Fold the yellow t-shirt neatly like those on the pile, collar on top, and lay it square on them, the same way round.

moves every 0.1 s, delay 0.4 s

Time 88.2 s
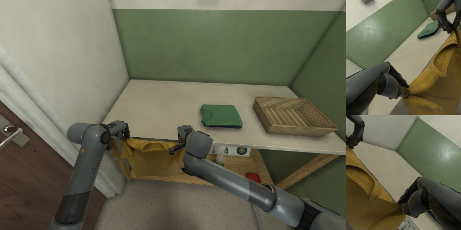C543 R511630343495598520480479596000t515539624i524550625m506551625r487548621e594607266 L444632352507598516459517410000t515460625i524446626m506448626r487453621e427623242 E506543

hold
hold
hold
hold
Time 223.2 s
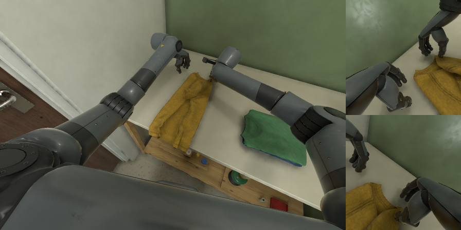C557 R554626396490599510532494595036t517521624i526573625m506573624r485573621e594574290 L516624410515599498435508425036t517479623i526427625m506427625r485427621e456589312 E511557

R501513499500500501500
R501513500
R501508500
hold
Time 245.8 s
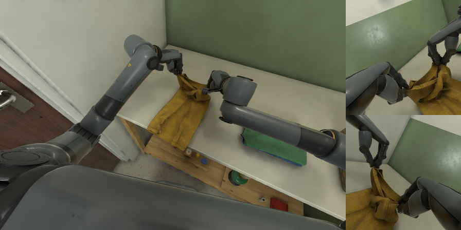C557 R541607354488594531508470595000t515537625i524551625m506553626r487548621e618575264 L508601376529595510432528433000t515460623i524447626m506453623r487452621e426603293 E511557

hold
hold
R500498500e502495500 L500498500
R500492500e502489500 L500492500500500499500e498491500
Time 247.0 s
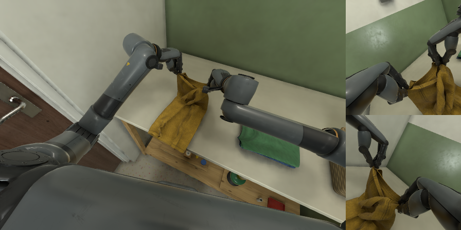C557 R541605354488594531508469595000t515537625i524551625m506553626r487548621e618575264 L507600376530595510432528433000t515460623i524447626m506453623r487452621e426604293 E511557

R500491500e500486498 L500490500e500486498
hold
L500500500
hold
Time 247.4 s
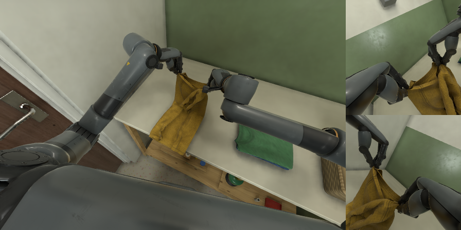C557 R541606354488594531508470595000t515537625i524551625m506553626r487548621e618575264 L507600376530595510432528433000t515460623i524447626m506453623r487452621e426604293 E511557

hold
hold
hold
hold
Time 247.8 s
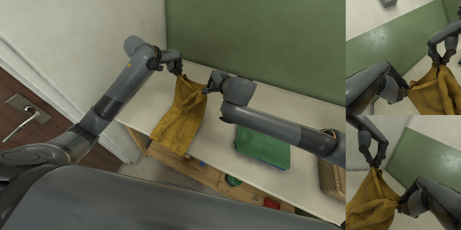C557 R541607354488594531508470595000t515537625i524551625m506553626r487548621e618574264 L507602376530595509432528433000t515460623i524447626m506453623r487452621e426603292 E511557

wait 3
R492504485506501500500 L490504483504501496500
R485508471512502499500 L481508467508503492500
R481508464515502498500 L476508460509503490500
R480508465514502498500e494523483 L476507462509503490500
R483512471511501499500 L480510468507502492500
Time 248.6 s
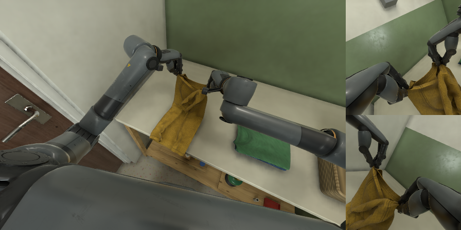C557 R541607354488594531508470595000t515537625i524551625m506553626r487548621e618574264 L507602376530595509432528433000t515460623i524447626m506453623r487452621e426603292 E511557

R486514477509500499500 L485513474505500494500
R488514478508500499500 L486515476505500494500
R488513477508500499500 L486515475505500494500e491499455
R488512477507500499500e495512491 L485514475505500494500
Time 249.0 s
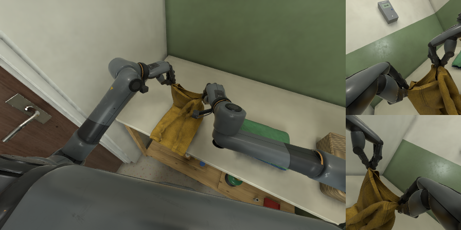C557 R534611341491587549510452587000t515537625i524551625m506553626r487548621e617584257 L499604361543588520434546440000t515460623i524447626m506453623r487452621e416610270 E511557

R488511479507500499500 L485514475504500495500
R489514481506500499500 L486517477504501495500
R489519481505500500500 L487521480504501496500
R489520481505500500500 L488523480503500496500e491485472
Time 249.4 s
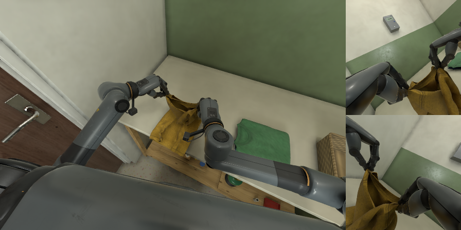C557 R528616332492580559509442581000t515537625i524551625m506553626r487548621e613592250 L493609351550582527438555444000t515460623i524447626m506453623r487452621e410611248 E511557

R488520481505500499500 L488523479503500496500
R489520482505500499500 L488523478503500496500
R489520482505500499500e491510496 L488523478503500496500
R490520482 L490523480
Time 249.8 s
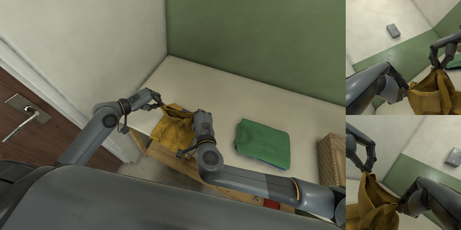C557 R523623322493573568509433574000t515537625i524551625m506553626r487548621e610597246 L487617339557575533443565449000t515460623i524447626m506452623r487452621e405605233 E511557

R491520483 L492523482i498520491
R495512490 L495515490
R499504497 L499505497
R500501500 L500501500
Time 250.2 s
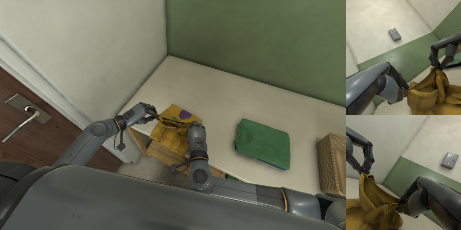C557 R518632314494568573508427568000t515537625i524551625m506553626r487548621e606602243 L482627330561570537448571452000t515460623i524447626m506452623r487452621e404600221 E511557

hold
hold
hold
hold
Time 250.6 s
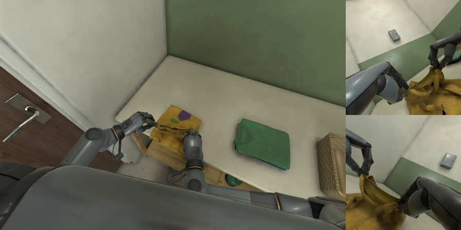C557 R516637309494567574508427567000t515537625i524551625m506553626r487548621e603605242 L479633325561570537448571453000t515460623i524447626m506452623r487452621e407599215 E511557

L500500501
hold
hold
hold
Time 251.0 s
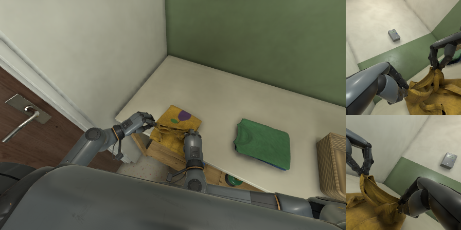C557 R516638309494567574508427568000t515537625i524551625m506553626r487548621e603605241 L479633325561570537448571453000t515460623i524447626m506452623r487452621e407599215 E511557

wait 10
R497505495 L498507496
R495511490 L496513491
R494513488 L494515489
R494512488 L494515490
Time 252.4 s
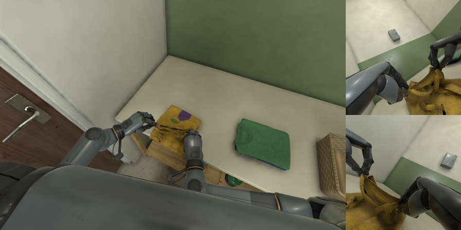C557 R516638309494567574508427568000t515537625i524551625m506553626r487548621e603605241 L479633325561570537448571453000t515460623i524447626m506452623r487452621e407599215 E511557

R495512490 L494516492
R495512492 L495516493
R495512493 L495516493
R496511493e495503501 L495514493
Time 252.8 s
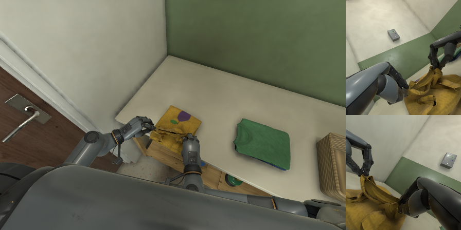C557 R514642305494567574508427568000t515537625i524551625m506553626r487548621e602607240 L477639322561570537448571453000t515460623i524447626m506452623r487452621e410600212 E511557

R497506495 L497508495
R499502499 L499503499
hold
hold
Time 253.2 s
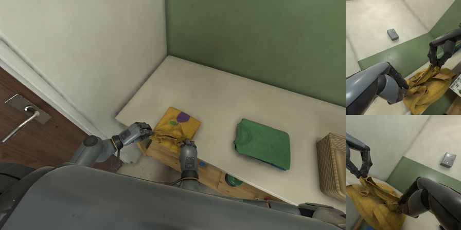C557 R512647301495567574508427568000t515537625i524551625m506553626r487548621e599609238 L475646318562570537448571453000t515460623i524447626m506452623r487452621e413600210 E511557

hold
hold
R500499499t505529487i499484493m500491495r500502500
R499498499t503512495i500500499m500503498r499507500
R499498498t502492498i501515500m500517500r498517501
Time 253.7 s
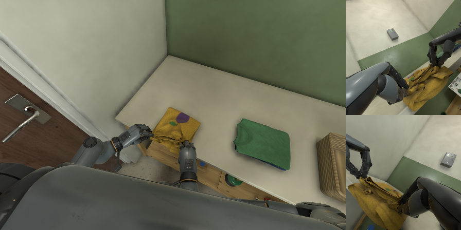C557 R511648301494567574508427568000t515537625i524551625m506553626r487548621e598609238 L475647318561570537448571453000t515460623i524447626m506452623r487452621e414601209 E511557

R499498496t502484499i502520499m500521500r498520501
R498497489t501479500i502520499m500517499r499514500
R497496482t500487501i501512500m500507499r499508499
R496497479t500495500i500504500m500500499r499506499
R495497479
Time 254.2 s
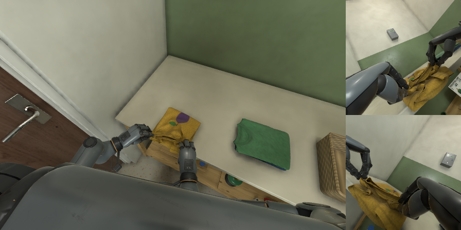C557 R511648300494567574508427568006t516537623i524558625m506562625r486558622e598609238 L475647318561570537448571453000t515460623i524447626m506452623r487452621e414601209 E511557

R495497478t500501500i500499500
R497498479
R499498488
hold
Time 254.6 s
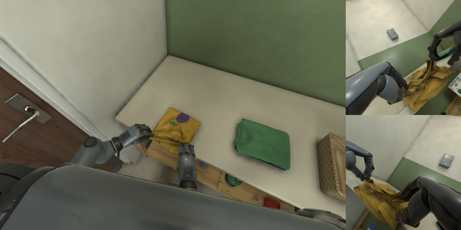C557 R509646292495567574508427568037t517520623i526573625m506573624r485571621e598610235 L475647318561570537448571453000t515460623i524447626m506452623r487452621e414601209 E511557

R500500500
hold
hold
hold
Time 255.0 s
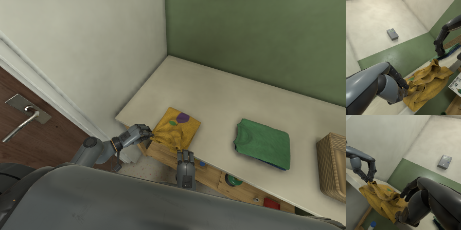C557 R508645286494567574508427568035t517521623i526573625m506572624r485573621e597611231 L475647318561570537448571453000t515460623i524447626m506452623r487452621e414601209 E511557

hold
R500499502504500502500t500494500i501506500m500506500r499506500e499501506
R499498504508500504500t500489500i501511500m500511500r499511500
R499498505508501504500t500484500i502516500m500516500r499516500
R499498506508501503500t500482500i502517500m500518500r499516500
R500497505508501503500t500483500i502516500m500518500r498517500
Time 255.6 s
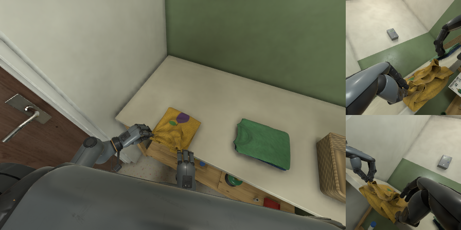C557 R508645285494567574508427568035t517521624i526573625m506572624r485573621e597611231 L475647318561570537448571453000t515460623i524447626m506452623r487452621e414601209 E511557

R501498505508501504500t500482498i502516499m500517500r499515500
R500498505508501504500t500487498i501512499m500513500r499514500
R500498505509501504500
R500498505508501504500i500503499
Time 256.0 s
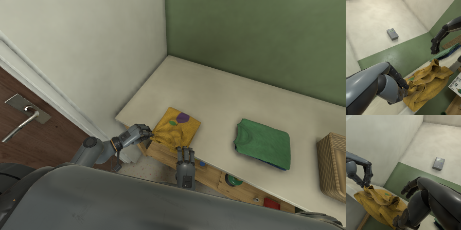C557 R508644287492559580512421560060t517509624i527585625m506585624r484586621e596611233 L475647318561570537448571453000t515460623i524447626m506452623r487452621e414600209 E511557

R500500505507501503500
R501507506505501502500
R502514506
R502517506
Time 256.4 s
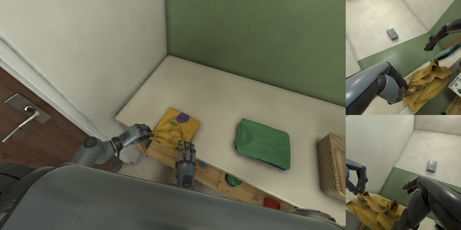C557 R508643290490546588518414547096t517488622i529605624m506606625r482606621e594612235 L475647318561570537448571453000t515460623i524447626m506452623r487452621e414600209 E511557

R502517506
R502517507
R502516508
R504510511
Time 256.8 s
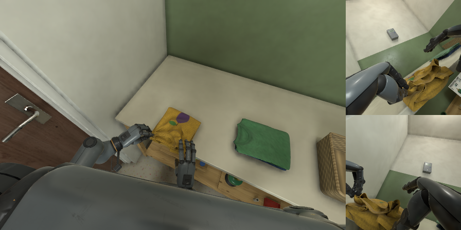C557 R508646293489539591522411541096t517487622i529604624m506607625r482607621e591614236 L475647318561570537448571453000t515460623i524447626m506452623r487452621e414600209 E511557

R506504514
R507501516
R506500515
R503493509
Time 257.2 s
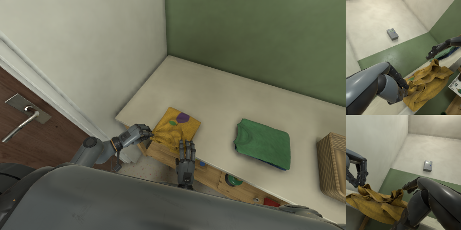C557 R509652296489539591522411541096t517487622i529604624m506607625r482607621e589615237 L475647318561570537448571453000t515460623i524447626m506452623r487452621e414600209 E511557

R501485503e507495505
R500482500
R499482500
R496484501
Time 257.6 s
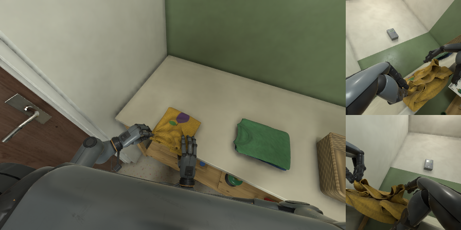C557 R511654303489539591522411541096t517487622i529604624m506607625r482607621e589614239 L475647318561570537448571453000t515460623i524447626m506452623r487452621e414600209 E511557

R493486503
R492487504
R493488503
R496493502
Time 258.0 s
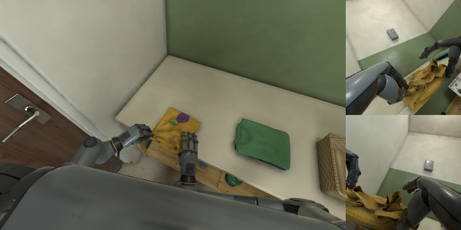C557 R511647303489540591522412541096t517487622i529605624m506607625r482607621e593612241 L475647318561570537448571453000t515460623i524447626m506452623r487452621e414601209 E511557

R499498501
hold
hold
hold
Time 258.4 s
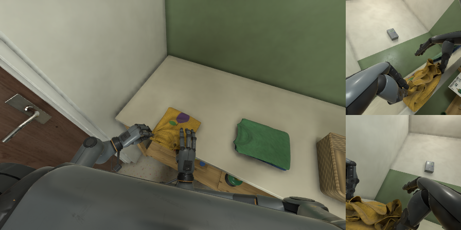C557 R508642305490540591522411541096t517487622i529605624m506607625r482607621e592612242 L475647318561570537448571453000t515460623i524447626m506452623r487452621e414601209 E511557

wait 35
R499502499t500510502i500496501m500497500r500496500
R499505498t500515502i499491501m500491500r501491500
R499506497t500517502i499489501m500488500r501489500
R498505497t500513500i499491499m500488500r501489500
R498505498t500511500i499492499m500488500r501489500
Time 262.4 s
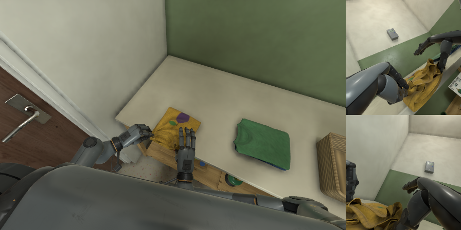C557 R508641305489540591522411541096t517487622i529605624m506607625r482607621e592612242 L475647318561570537448571453000t515460623i524447626m506452623r487452621e414601209 E511557

R498506498t500505500i499491500m500488500r501489500
R498507498t500507500i499489500m500488500r501489500
R498506498t500510499i500498500m500501500r500495500
Rt500501500i500501500m500499500r500499500
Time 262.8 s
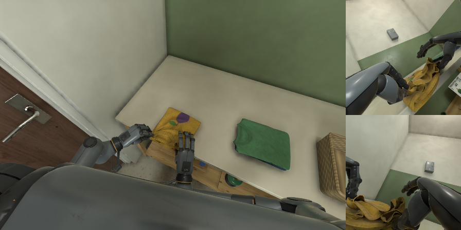C557 R508643304489539591522411541073t517504624i528593625m506595625r483596621e591613241 L475647318561570537448571453000t515460623i524447626m506452623r487452621e414601209 E511557

R500501499t500501500i500498500m500497500r500497500
Rt501506499i499492499m500494499r501493500
R500500500t501500500i500499500m500498500r500498500
Rt500501500i500499500m500499500r500498500
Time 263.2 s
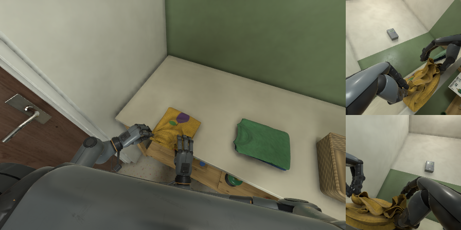C557 R507646303490540591522411541052t517515623i527583625m506585625r484583621e589614241 L475647318561570537448571453000t515460623i524447626m506452623r487452621e414601209 E511557

Rt500496500r500501500
hold
R500500501
hold
hold
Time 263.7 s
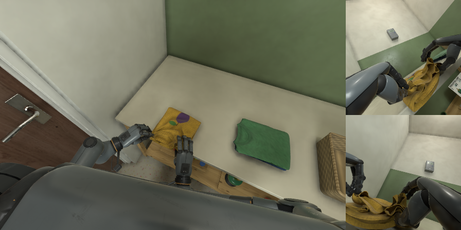C557 R507646303489540591522411541049t517514623i527580625m506581625r484580621e589614240 L475647318561570537448571453000t515460623i524447626m506452623r487452621e414601209 E511557

hold
R502502498t500506500i500495500m500495500r500495500
R505504496
R506504495i500495500m500495500r500495500
R506504495t500504500i499494500m500495500r500495500
R504505496t500503500m500495500r500494500
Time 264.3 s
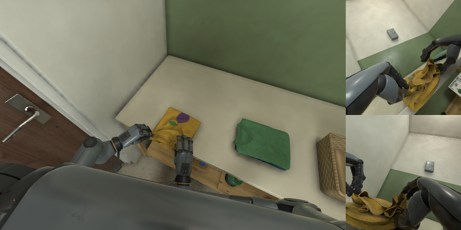C557 R507646303489540591522411541050t517513623i527580625m506580625r484580621e589614241 L475647318561570537448571453000t515460623i524447626m506452623r487452621e414601209 E511557

R502505498t500503500i499494500m500495500r500494500
R501504498t500503500i499494500m500495500r501494500
R501504498t500503500i499494500m500495500r501494500
R500504498t499504500i499494500m500495500r501494500
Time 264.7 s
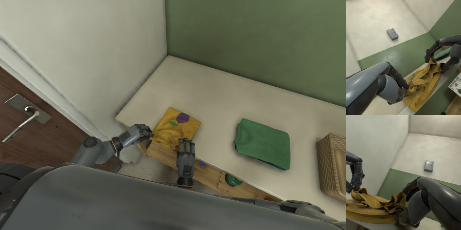C557 R509648301489540591522411541037t517519623i526573625m506574625r485573621e590613239 L475647318561570537448571453000t515460623i524447626m506452623r487452621e414601209 E511557

R500503498i499494500m500495500r501494500
R500502499t500504500i499494500m500495500r501494500
Rt500504500i499494500m500495500r501494500
Rt500504500i499493499m500495500r501494500
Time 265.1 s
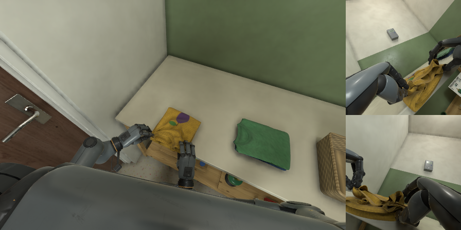C557 R510650300489539591522411541028t517522623i525566625m506567625r486566621e590614239 L475647318561570537448571453000t515460623i524447626m506452623r487452621e414601209 E511557

Rt500505500i499493499m500495500r501494499
Rt500505500i499494500m500495500r501494499
Rt500505500i500495500m500495500r501494500
Rt500505500i499494500m500495500
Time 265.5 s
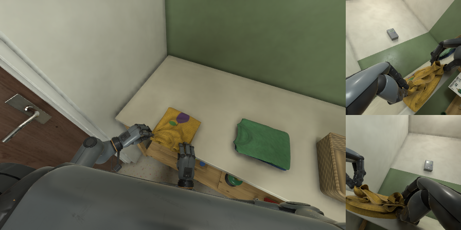C557 R510651300489539591522411541017t517527623i525559625m506561625r486558621e590614239 L475647318561570537448571453000t515460623i524447626m506452623r487452621e414601209 E511557

Rt500506500i499494499m500495500r500495500
Rt500507500m500494500
Rt500504499m500494499
Rt501510497i499494498m500497498
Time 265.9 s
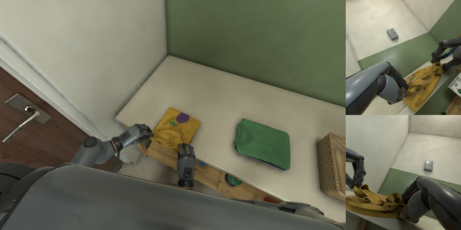C557 R510651300489540591522411541008t517530624i524554625m506556625r487552621e590614239 L475647318561570537448571453000t515460623i524447626m506452623r487452621e414601209 E511557

Rt502523493i499487495m500494497
Rt503533488i499482492m500492495
Rt504535486i498481491m500490495
hold
Rt504533486
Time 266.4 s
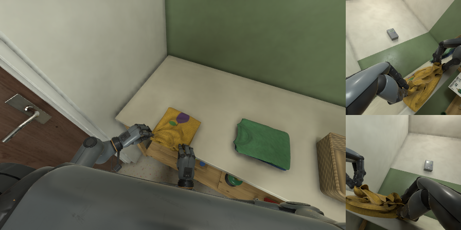C557 R510651300489540591522411541004t517531624i524551625m506551625r487547621e590614239 L475647318561570537448571453000t515460623i524447626m506452623r487452621e414601209 E511557

hold
L500500499t504482493i499512495m500498500r499494502
L499500498t502512503i501484503m500473506r498474505
L498499497501499498500t501542502i504458501m500449503r496452502
L497497497502497496500t501552500i504454499m500447500r496452499
L497497497503495495500t501543497i503465497
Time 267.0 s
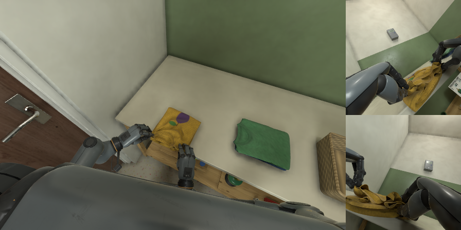C557 R510651300489540591522411541002t517533624i524552625m506552625r487547621e590614239 L475647318561570537448571453000t515460623i524447626m506452623r487452621e414601209 E511557

L497497498503494494500t501522496i502480495m500484497
L496497499503494494500i501491497r499493497
L496498498503495494500
L496498498503495494500
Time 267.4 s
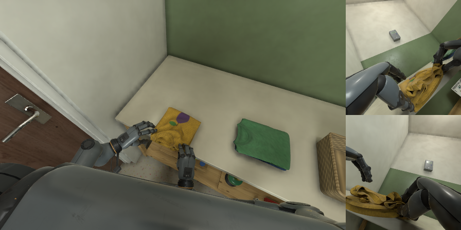C557 R510651300489540591522411541002t517533624i524552625m506552625r487547621e590614239 L474646317563567539451573453064t516491626i527413628m506409628r484410625e417601207 E511557

L497497498502495494500
L497496498502494494500r500499500e513500494
L496497498503494494500e510500495
L498502501502496496500e502501500
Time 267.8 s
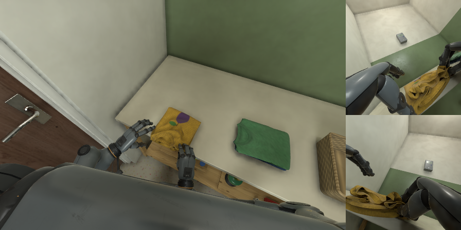C557 R510651300489540591522411541002t517533624i524552625m506552625r487547621e590614239 L472645316565559549463580453096t517513622i529398625m506393625r482394621e425601203 E511557

L501509504501499498500e493504508
L503514507e493506511
L502516507e494507512
L503516507
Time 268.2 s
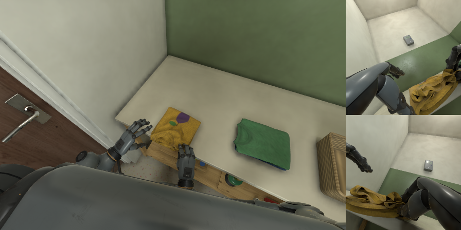C557 R509651300489540591522411541002t517533624i524552625m506552625r487547621e590614239 L470643316565551556474585453096t517513622i529398625m506393625r482393621e430601200 E511557

L504515506e500508511
L505511508
L507506511
L508503513
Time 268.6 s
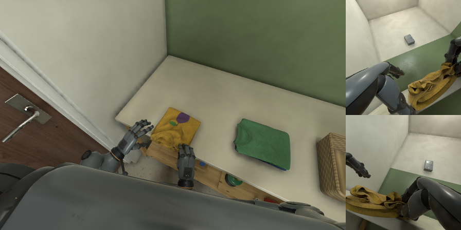C557 R510651300489540591522411541002t517533624i524552625m506552625r487547621e590614238 L471649318565550557475585454096t517513622i529398625m506393625r482393621e428604204 E511557

L508501514
L506500510
L503499504
L501495500
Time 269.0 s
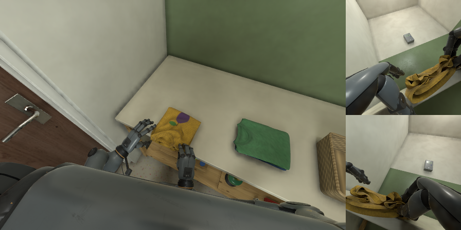C557 R510651300489540591522411541002t517533624i524552625m506552625r487547621e590614239 L473653322566550557475585454096t517513622i529398625m506393625r482393621e429607209 E511557

L501490499
L501487499
L501487499
L502487499
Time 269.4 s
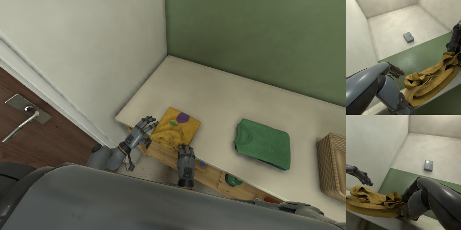C557 R510651300489540591522411541002t517533624i524552625m506552625r487547621e590614238 L476653326565550557475585454096t517513622i529398625m506393625r482393621e429609212 E511557

L502488499
L501488499
L502488499
L503488499
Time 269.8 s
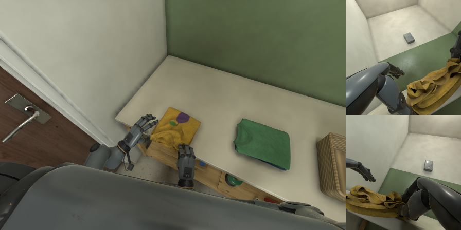C557 R510651300489539591522411541002t517533624i524552625m506552625r487547621e590614239 L476648326565550557475585453096t517513622i529398625m506393625r482393621e428608210 E511557

L503489499
L503492499
L501496499
hold
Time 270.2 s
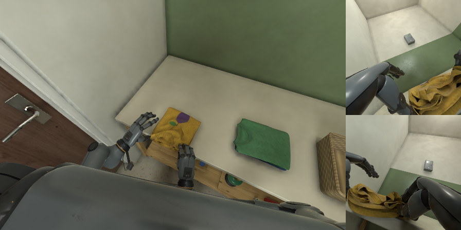C557 R510651300489539591522411541002t517533624i524552625m506552625r487547621e590614239 L477643325565550557475585454096t517513622i529398625m506393625r482393621e426606208 E511557

hold
hold
hold
L501505500
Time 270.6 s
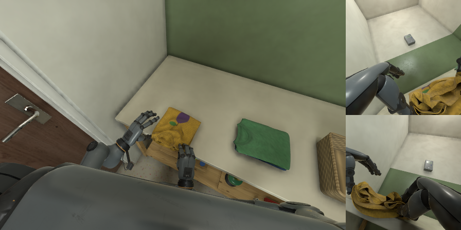C557 R510651300489539591522411541002t517533624i524552625m506552625r487547621e590614239 L478640325565550557475585454096t517513622i529398625m506393625r482393621e425605207 E511557

L501510499
L500512499
L501511499
L504508497
L507505496
L509503496
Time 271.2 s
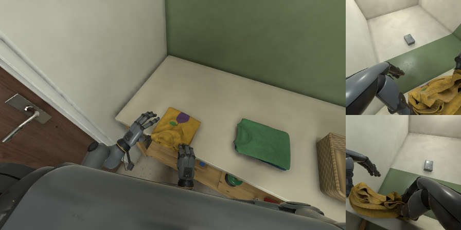C557 R510651300489540591522411541002t517533624i524552625m506552625r487547621e590614239 L478642325565550557475585454096t517513622i529398625m506393625r482393621e427606207 E511557

L509502496
L506498497
L502493499
L500492501
